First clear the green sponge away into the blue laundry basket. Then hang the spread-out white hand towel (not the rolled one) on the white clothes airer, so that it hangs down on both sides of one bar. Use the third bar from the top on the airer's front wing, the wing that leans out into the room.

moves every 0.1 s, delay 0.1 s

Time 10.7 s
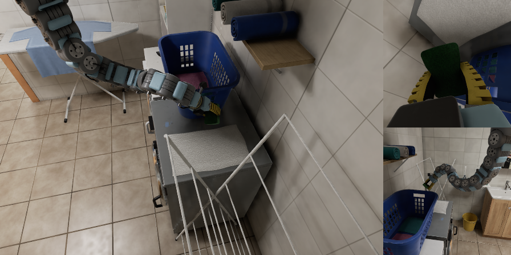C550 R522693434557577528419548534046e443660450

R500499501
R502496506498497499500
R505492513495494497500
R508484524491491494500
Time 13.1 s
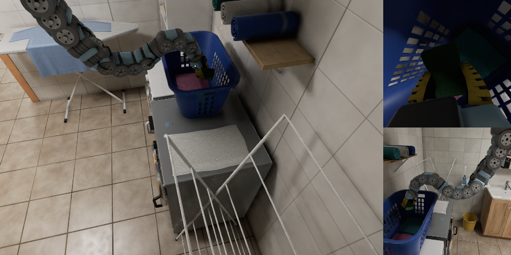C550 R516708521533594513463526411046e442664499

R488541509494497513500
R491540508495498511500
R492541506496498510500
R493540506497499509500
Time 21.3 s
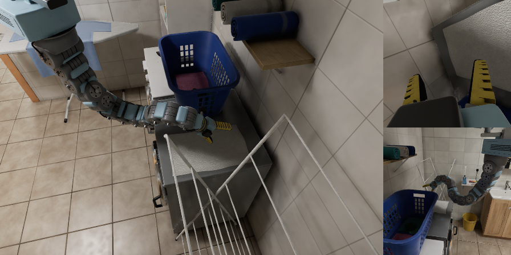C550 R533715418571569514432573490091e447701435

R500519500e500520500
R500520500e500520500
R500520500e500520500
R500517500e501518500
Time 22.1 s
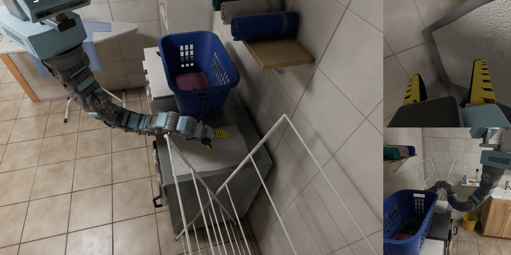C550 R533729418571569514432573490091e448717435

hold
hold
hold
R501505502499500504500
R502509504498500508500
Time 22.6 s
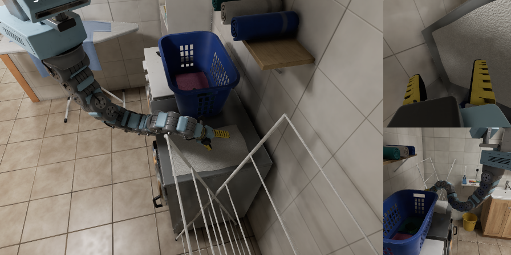C550 R533729418571569514431572489091e449717435

R504513507497499513500
R504518510497499518500
R505520511496499521500
R504521510495499522500
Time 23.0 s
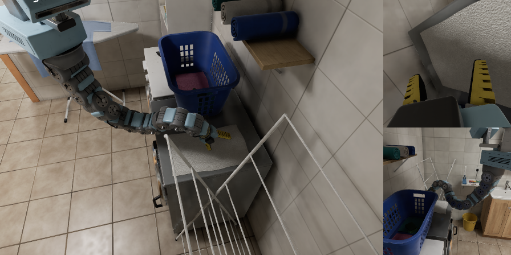C550 R535736421553584511417555486091e458711435

R505520510495499522500
R504520510495499522500
R502519509496499520500
R502517508496499517500
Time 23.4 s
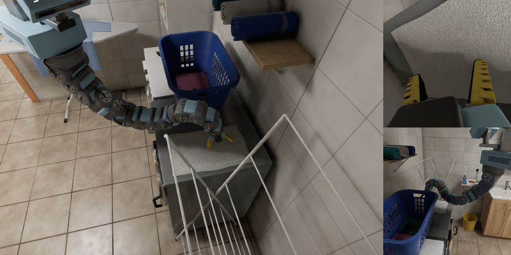C550 R537746426522597505404523481091e472701436

R501518506497500513500
R502518506498500509500
R501517505499499507500
R502514504499499505500
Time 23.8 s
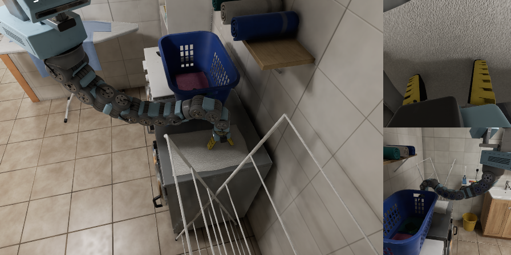C550 R538754429503600501402503480091e480694436

R500509502
hold
hold
hold
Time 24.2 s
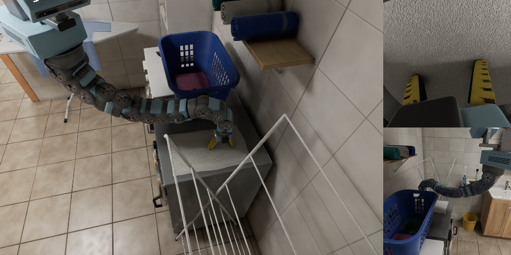C550 R539755429500600500402500480092e482693436

R498506502500500500490
R498504502500500501490
R498503502501500500490
R498504501501500500490
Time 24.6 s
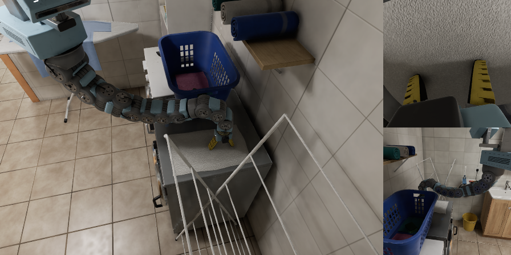C550 R539755429500600500402500480085e482693436

R497504501500500501490
R498504501500500500490
R497505501500500500490
R497506501500500500490
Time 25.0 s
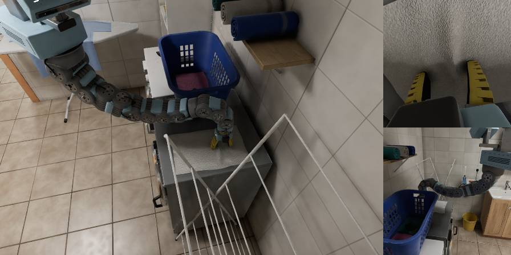C550 R539754429500600500402500480069e482692436

R498506501501500500490
R497506501501500501490
R498506501500500501490
R498507501500500500490
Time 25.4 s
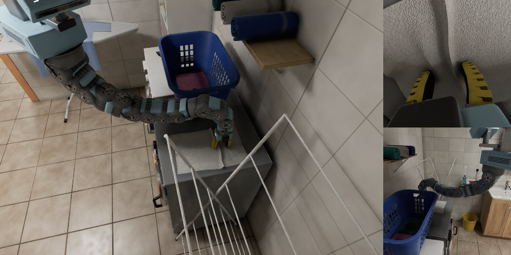C550 R539754429500600500402500480052e482691435

R497507501
hold
hold
R497507501500500500490
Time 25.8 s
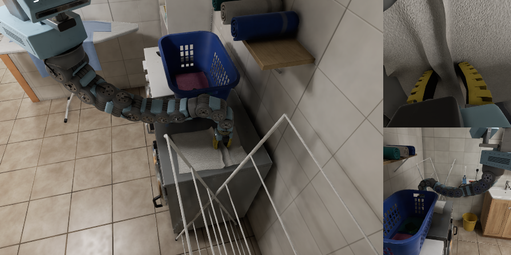C550 R539754429500600500402500480046e482692436

R497507501500500500490
R497507501501500500490
R497507501501500500490
hold
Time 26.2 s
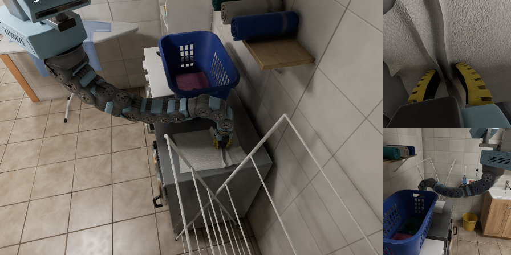C550 R539754429500600500402500480030e482692435

hold
R497507501500499501490
R497507501500499501490
R498506501500500500493
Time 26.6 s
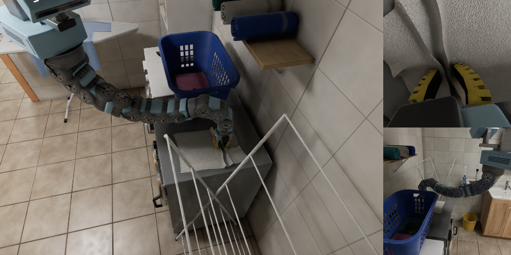C550 R539754429500600500402500480022e482692435

hold
hold
R497506501501500500491
R497506501501500500491
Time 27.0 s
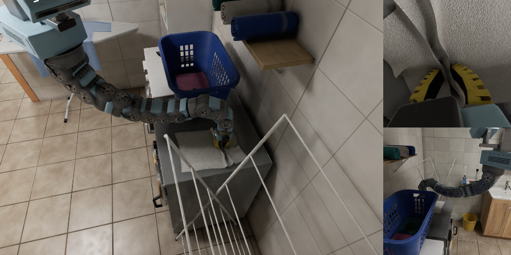C550 R539754429500600500402500480015e482692435

R498506501500500500494
R498506501500500501494
hold
hold
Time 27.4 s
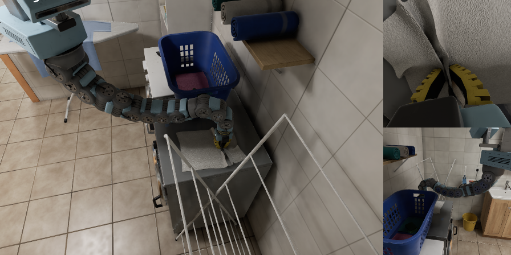C550 R539754429500600500402500480009e482692435

hold
hold
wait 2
R501502499502501496500
R506498498503503491500
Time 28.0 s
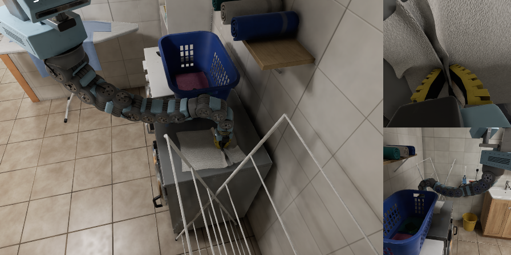C550 R539754429502600501402502481008e481693435

R509495498504504485500
R512491500506505480500
R509491500506505477500
R509487500504504475500
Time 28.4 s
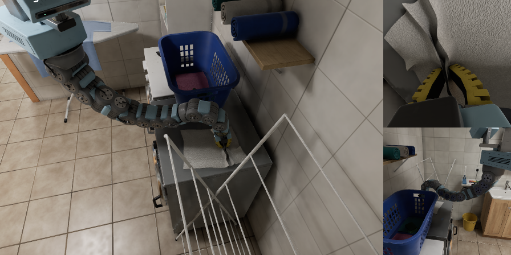C550 R544750429529596507405529488008e471704436

R506486501502503474500
R504485500500503474500
R501484500498502474500
R500482500497500474500
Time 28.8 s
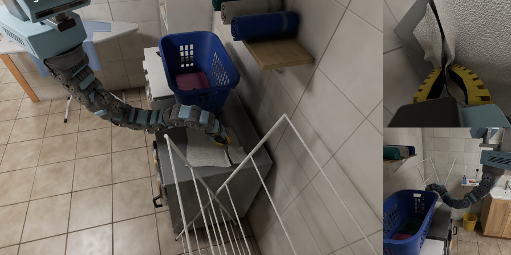C550 R546744429562578507422562491008e457717442

R497481500495500474500
R495480499494500474500
R492477500493499474500
R491475499493499474500
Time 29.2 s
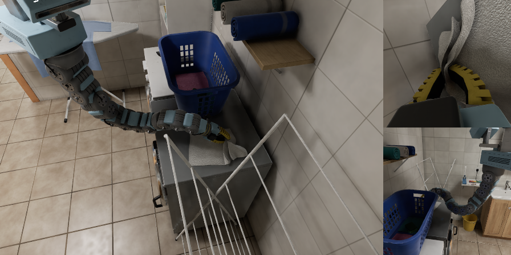C550 R544735429586551503450585484007e442729448

R488472498495499473500
R485469498497499473500
R482470497502499474500
R481469496508499475500
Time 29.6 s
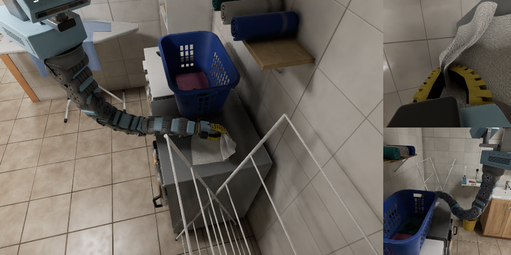C550 R538723429599516503485597481007e428739448

R480470493513498478500
R478470493517496481500e478514481
R476469491519493483500e480511478
R472470490518489486500
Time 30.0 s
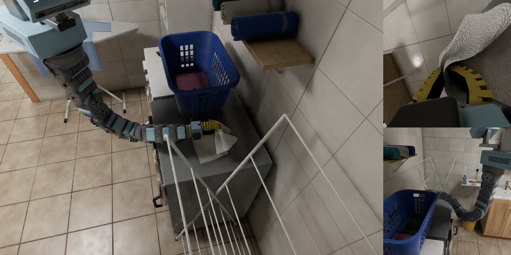C550 R529710426599487510512599505007e419744442

R466469490512485489500
R461467490506481491500
R457467491501477494500
R454470492497475499500
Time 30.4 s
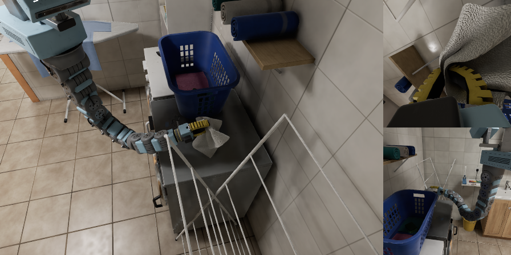C550 R516700423592475529519596521007e415745434

R453474492493476504500
R453478493490478508500
R457481494487482511500e496473440
R462485495485486512500e489470437
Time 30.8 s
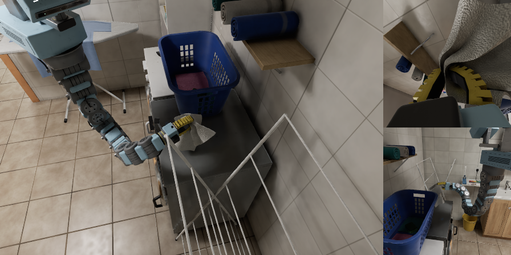C550 R494688419579491561502599512007e413735408

R472491496487491510500e487473448
R482495497491494506500e487480464
R490498500495496503500
hold
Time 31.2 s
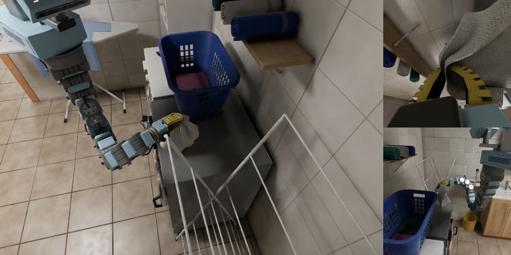C550 R485686418573508568490600498007e408726391

hold
hold
hold
hold
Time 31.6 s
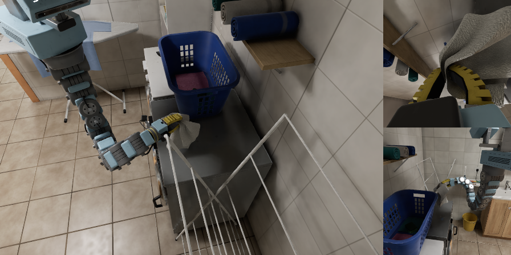C550 R485686418573509568490599498007e408726391

hold
R496503491500501500500e489501493
R492507481501502500500e480501485
R486511470501502500500e477503485
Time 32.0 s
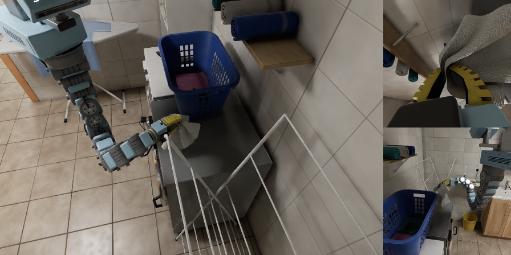C550 R483687414573509567490599498007e404726388

R483513463500503499500e477505487
R482514458499505499500
R482515456498506499500
R483515455497507499500
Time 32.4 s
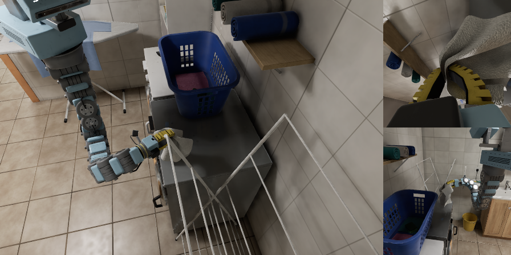C550 R475694396578508562491600498007e393728382

R485515455496507500500
R488515454495507501500
R491515452495508501500
R495515451497508501500
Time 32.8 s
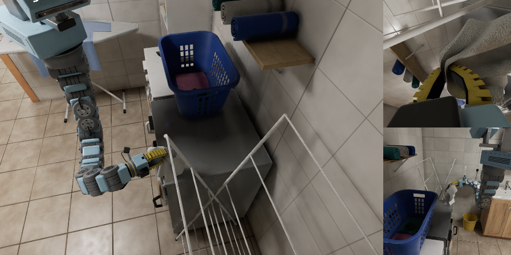C550 R469701375584512553490599493007e385727375

R498515452498508501500
R501515452499508500500
R503516452500509500500
R505516451502510500500
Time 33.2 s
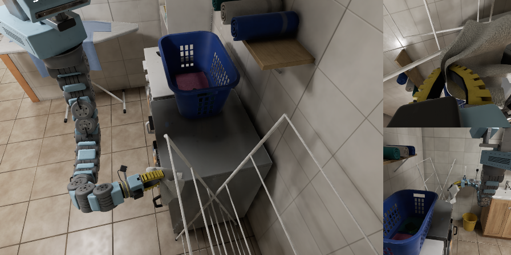C550 R469707354589513543489599493007e382725368

R507517452502510500500
R508517453501510500500
R509517453500511501500
R510517454499511501500
